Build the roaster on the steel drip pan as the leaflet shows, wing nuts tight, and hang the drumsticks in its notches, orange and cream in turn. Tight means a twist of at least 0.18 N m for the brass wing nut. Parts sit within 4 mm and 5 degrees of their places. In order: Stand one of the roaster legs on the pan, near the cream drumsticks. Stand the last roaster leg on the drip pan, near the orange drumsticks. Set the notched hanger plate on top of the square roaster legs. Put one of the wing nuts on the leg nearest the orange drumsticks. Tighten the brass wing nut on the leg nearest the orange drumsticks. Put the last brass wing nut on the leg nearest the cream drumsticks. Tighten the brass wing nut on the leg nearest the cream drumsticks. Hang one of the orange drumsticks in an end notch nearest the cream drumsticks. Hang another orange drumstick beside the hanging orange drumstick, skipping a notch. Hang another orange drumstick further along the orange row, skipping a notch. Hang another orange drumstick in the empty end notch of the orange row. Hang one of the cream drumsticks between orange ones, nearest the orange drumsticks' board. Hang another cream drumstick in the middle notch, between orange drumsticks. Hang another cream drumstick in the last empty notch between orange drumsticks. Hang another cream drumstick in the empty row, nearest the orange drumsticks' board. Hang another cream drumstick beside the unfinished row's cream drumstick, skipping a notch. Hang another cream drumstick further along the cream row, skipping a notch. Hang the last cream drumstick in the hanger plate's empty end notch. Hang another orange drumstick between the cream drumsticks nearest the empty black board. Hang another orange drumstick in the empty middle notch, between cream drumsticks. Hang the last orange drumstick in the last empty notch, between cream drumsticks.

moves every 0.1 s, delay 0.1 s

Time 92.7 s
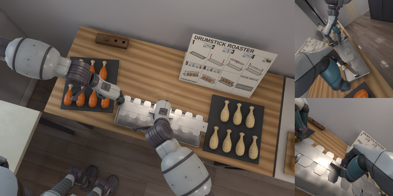C574 R517760306505600502527496596006t521545652i533571654m510571654e565703179 L459759324500600500402500521048t521490653i521397655m509446593e327671352

L492501484500499500500i500497500
L484502490500499500500i501499500
L481502497499499500500
L483502506499499500500i501503500
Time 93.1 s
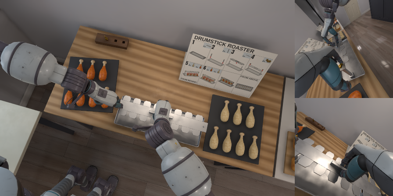C574 R517760306505600503527496596006t521545652i533571654m510571654e565703179 L454759318500600501402500519051t521490653i520390654m509446593e326668351

L487502515i501504500
L495501520500499501500i501505500e489499498
L502501522500498501500i500505501e499497499
L511501518i500504501
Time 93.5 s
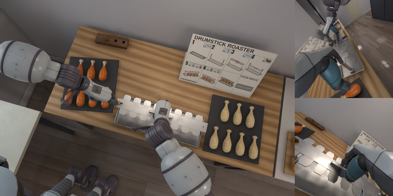C574 R517760306505600503527496596006t521545652i533571654m510571654e565703179 L449759324500600500402500518050t521490653i523393654m509446593e318669350

L517501512500498500500i499502500
L520503503
L521502497500498500500i498497499
L517501488i498493500
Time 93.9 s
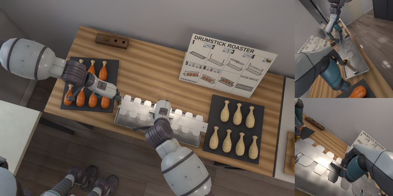C574 R517760306505600503527496596006t521545652i533571654m510571654e565703179 L455759327500600500401500516045t521490653i522402655m509446593e323669351

L510501481500499500500i499492500e513494502
L501501479500499500500i500494500e506493500
L494499482500499500500i501496500
L495490490500499500500
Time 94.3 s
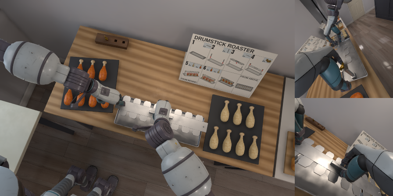C574 R517760306505600502527496596006t521545652i533571654m510571654e565703179 L458759319500600500401500513050t521490653i520392654m509446593e328668352

L499484498t500498499i501499500
L505486505t501495494
L509494508t502490486
L513499510t503489481
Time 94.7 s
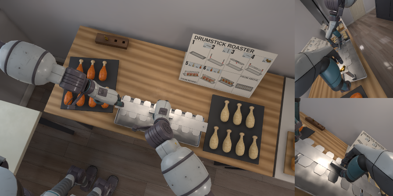C574 R517760306505600502527496596006t521545652i533571654m510571654e565703179 L457753318500600501401500513046t522485650i521390654m509446593e327665351

L515501511
L515502511t501494493e512499502
L515503511t500493498e511498502
L514503510t499490500
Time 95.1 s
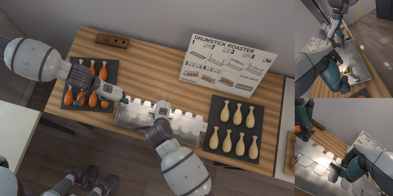C574 R517760306505600502527497596006t521545652i533571654m510571654e565703179 L463753322500600500401500513035t524474633i521390654m509446593e331665352

L511503508t500489500
L506503506t500500499i500505500
L503503503t501499498i501512500m500500497
L501504501t500511500i500503500m500500501
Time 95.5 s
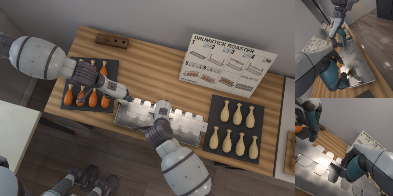C574 R517760306505600502527497596006t521545652i533571654m510571654e565703179 L466754325500600500401500513026t524466633i521393654m509446593e335665352

Lt500506501i500502497m500500501
Lt500501501i501503491
L502502502t500494500i502508486
Li503508484
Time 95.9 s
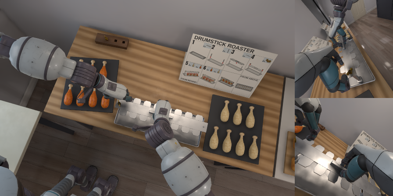C574 R517760306505600502527496596006t521545652i533571654m510571654e565703179 L466754324500600500401500513027t524471633i522401648m509446593e335666352

Lt500497500i502508490
Li502509495
Li501510499
Li501511500
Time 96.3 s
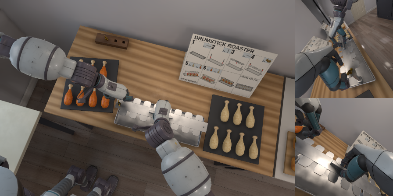C574 R517760306505600502527497596006t521545652i533571654m510571654e565703179 L466755324500600500401500513017t524467633i525413635m509446593e335666352

Li500505500
Lt500499500i501504500
Lt500498500i500502500
L501504499t500497500
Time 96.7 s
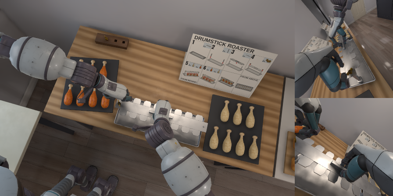C574 R517760306505600502527496596006t521545652i533571654m510571654e565703179 L466755324500600500401500513012t524466633i526421635m509446593e335666352

L500507496
L499508494t500496498i501505498m500500498
L498508494t500501500i500499500m499500500
L499512497t500501500i500499500m500500501
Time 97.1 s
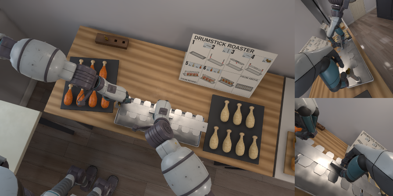C574 R517760306505600502527497596006t521545652i533571654m510571654e565703179 L466757322500600500401500513007t524462632i527424634m509446592e335667353

L501517501t500499501m500500501e502507502
L502517502e503507502
L502514502500501500500t500498500e503505501
L502508502500510500500e503504501
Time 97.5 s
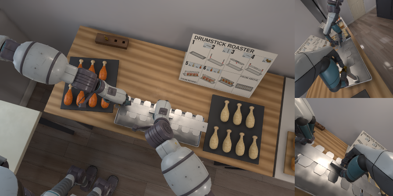C574 R517760306505600502527497596006t521545652i533571654m510571654e565703179 L465763321500600500401500513007t524462633i526422635m509446593e336669353

L502504502500519500500e501514502
L502502501499524500500e498535504
L502501502499525500500e499548504
L502502502499529501500
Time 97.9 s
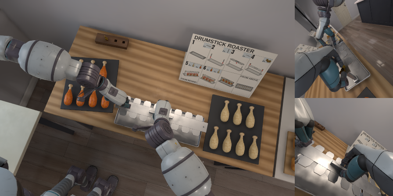C574 R517760306505600502527496596006t521545652i533571654m510571654e565703179 L466764321500600501408500540007t524461633i526422635m509446593e336677354

L502501501500533501500
L503501500500535501500i500501500
L502502500499531501500i500501500
L502502500499527501500
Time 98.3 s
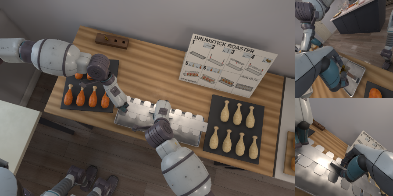C574 R517760306505600502527496596006t521545652i533571654m510571654e565703179 L466764321500600501438500578007t524461633i526421635m509446593e341692355

L501502501500525501500i500501500e524507501
L501502501500524501500
L502502501500524501500i500502500e525502500
L502501501500524501500
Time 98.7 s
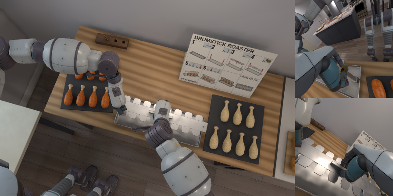C574 R517760306505600502527497596006t521545652i533571654m510571654e565703179 L466764320501600500471500596008t524461633i526421636m509446593e351697356

L502501501500524501500
L501502501500524501500i501503499e526500497
L501501501501524501500
L501501501501524501500i501503498
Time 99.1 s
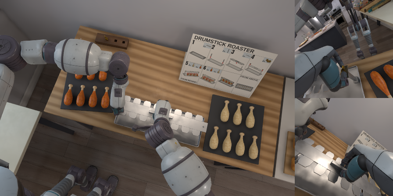C574 R517760306505600502527497596006t521545652i533571654m510571654e565703179 L466763320501600500507500600008t524462633i526421636m509446593e362698355

L501502500500524501500e524498497
L501502501500524500500e524488497
L501501501500524500500i500503498
L501501501500524501500t498499500e523492495
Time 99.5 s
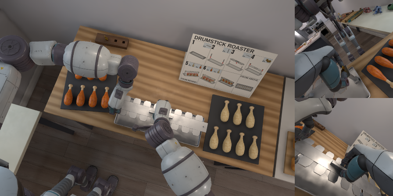C574 R517760306505600502527497596006t521545652i533571654m510571654e565703179 L466764320501600500542500591009t526463634i526421636m509446593e372696354

L501502501501518501500t497498499
L502501501501511501500t498497499i501503499
L503502500500509501500t498495498i501505498m500500497
L503502500500509501500t498493497i501506497m500501496
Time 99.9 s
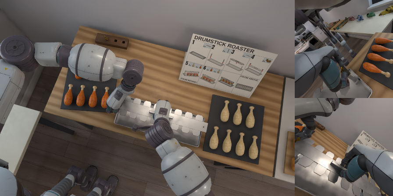C574 R517760306505600502527497596006t520545652i533571654m510571654e565703179 L465763320500600500562500578010t526464634i526420635m509446593e378693352

L503502500500508501500t498492497i501507497m500500496
L503501500500508500500i501508497m500500496
L503501500500508500500m500500496
L503501500501508500500m500500496e508495498
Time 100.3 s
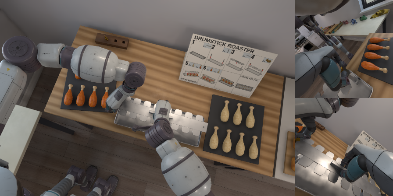C574 R517760306505600502527497596006t520545652i533571654m510571654e565703179 L465764320500600499571500570007t528461633i526421635m509446587e381694352

L503502500501508500500i501507497m500500496
L503502500500509501500t497496498i501506497m500500496
R502500501 L502501501500500500500t497497499i501505498m500500496
Lm500500497
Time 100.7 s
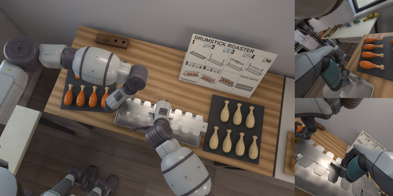C574 R517760306505600502527497596006t520545652i533571654m510571654e565703179 L465764319500600499579500562006t528460633i526421635m509446582e383693351

L502501501m500499497
R500501500
hold
Lm500499500
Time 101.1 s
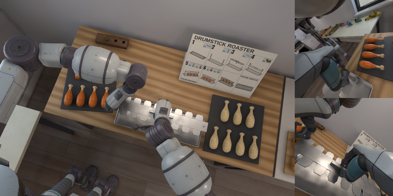C574 R518759307505600502527497596006t521544652i533571654m510571654e565703179 L465763320501600500576500565007t528460633i526421635m509445579e382693351

L500500500t497499499i501504499
hold
Lt497498499i500505499
Lt498497499m500500501
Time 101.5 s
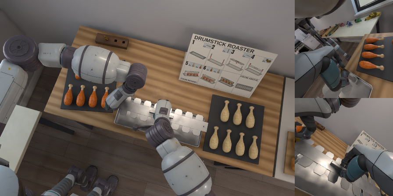C574 R518759307505600502527497596006t521544652i533571654m510571654e565703179 L465763320501600500576500564007t526460633i526422636m509444579e382693351

L502501499
L502501499500495500500t499499499i500502499
L503502499500488500500t500500499i500500499m500500499
L503501499500483500500t500501500i500499500m500500499
L502498499500481500500t500502500e488501503
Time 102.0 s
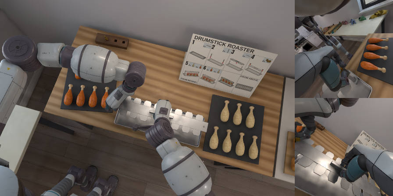C574 R518759307505600502527497596006t521545652i533571654m510571654e565703179 L465763320500600500569500572007t526460633i526421636m509444579e380693352

L501494499500484500500i500499500
L500490500500490500500t500502500
L501484500499494500500t500505500i500495499m500500501
L502475500499494500500t499507500i499494499m500501506e493487502
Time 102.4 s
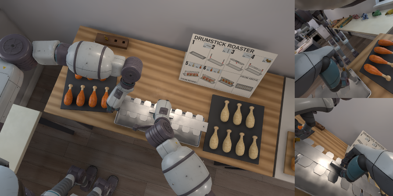C574 R518759307505600502527497596006t521545652i533571654m510571654e565703179 L465760320500600501553499585010t526462633i526419636m509444579e376693353

L501474501500494500500t498506501m500502509e494485501
L500480501500495500500m500502509e495489501
L500489500m500500507
L500497500499499500500m500499505
